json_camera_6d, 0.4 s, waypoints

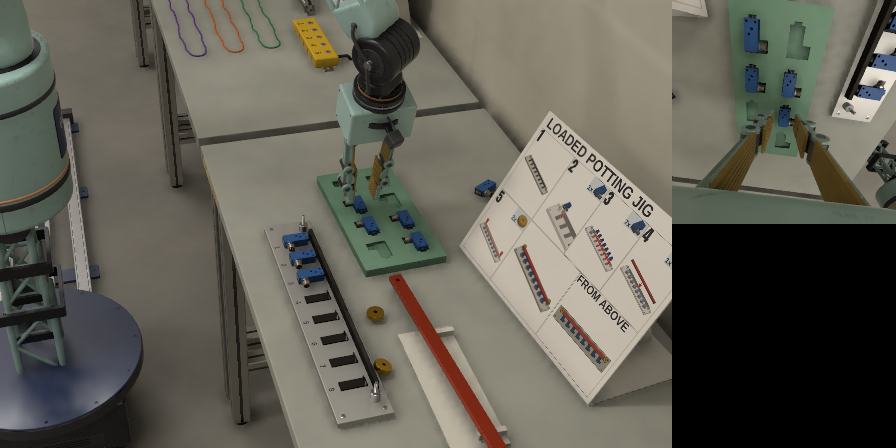R 50 -70 1815, -9 63 77, -95 17 -25, 38. Base. Camera 1957, 2 -80 -60
{"arm": {"position": [0.050, -0.070, 1.815], "rotation": [0.283, 0.761, -0.584, -0.955, 0.165, -0.248], "gripper": 0.038}, "base": [0.000, 0.000, 0.000]}

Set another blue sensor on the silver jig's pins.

{"arm": {"position": [0.049, -0.049, 1.831], "rotation": [0.283, 0.761, -0.584, -0.955, 0.165, -0.248], "gripper": 0.038}, "base": [0.000, 0.000, 0.000]}
